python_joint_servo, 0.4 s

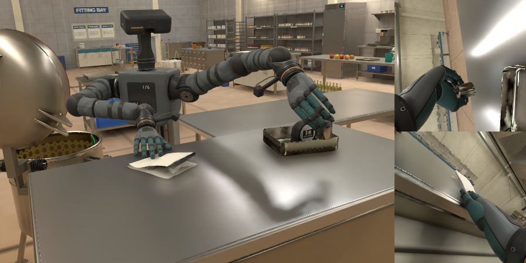R joints 86 -5 -95 93 -158 69 -95, 465 218 1115, 39 22 -90, 78 44 45, 30, tips 55 104 74, 27 144 97, 4 153 102, -18 145 98, -40 123 86. L joints -36 119 24 43 109 -42 -49, 484 683 1274, 6 70 -71, -100 10 1, 31, tips 15 -23 124, 21 -69 125, 3 -69 125, -13 -63 122, -28 -64 109. Torso joints 846. Camera 1368 670 1509, -91 -32 -28, -32 95 -4
right.servo_j([1.502, -0.080, -1.659, 1.626, -2.754, 1.200, -1.661])
right.gripper.move(0.030)
right.move_thumb(0.055, 0.104, 0.074)
right.move_index(0.027, 0.144, 0.097)
right.move_middle(0.004, 0.153, 0.102)
right.move_ring(-0.018, 0.145, 0.098)
right.move_little(-0.040, 0.123, 0.086)
left.servo_j([-0.627, 2.081, 0.411, 0.746, 1.894, -0.727, -0.850])
left.gripper.move(0.031)
left.move_thumb(0.015, -0.023, 0.124)
left.move_index(0.021, -0.069, 0.125)
left.move_middle(0.003, -0.069, 0.125)
left.move_ring(-0.013, -0.063, 0.122)
left.move_little(-0.028, -0.064, 0.109)
torso.move(0.846)

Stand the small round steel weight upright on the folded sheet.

right.servo_j([1.503, -0.082, -1.659, 1.617, -2.733, 1.197, -1.672])
right.gripper.move(0.027)
right.move_thumb(0.056, 0.104, 0.074)
right.move_index(0.028, 0.142, 0.099)
right.move_middle(0.004, 0.150, 0.106)
right.move_ring(-0.017, 0.145, 0.098)
left.servo_j([-0.387, 2.055, 0.312, 1.152, 1.745, -0.709, -0.698])
left.gripper.move(0.017)
left.move_thumb(0.018, -0.058, 0.111)
left.move_index(0.020, -0.048, 0.118)
left.move_middle(0.004, -0.057, 0.121)
